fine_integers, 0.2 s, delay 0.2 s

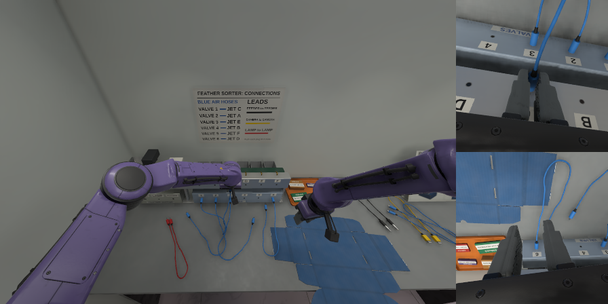R 427 -275 243, 17 3 -99, -18 98 0, 30. L 621 -11 172, 38 0 -92, -1 100 0, 12. Base. Head 0 38. Camera 137 0 785, 79 0 -62, 0 -100 0
42655,-27495,24260,-2746,29569,255,3008,62080,-1056,17180,-100,27513,-19,1247,0,0,0,4,6647

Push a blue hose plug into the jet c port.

42650,-27474,24271,-2747,29568,254,3008,62200,-1257,17512,-103,27512,-22,27,10,-1,-3,-8,6642
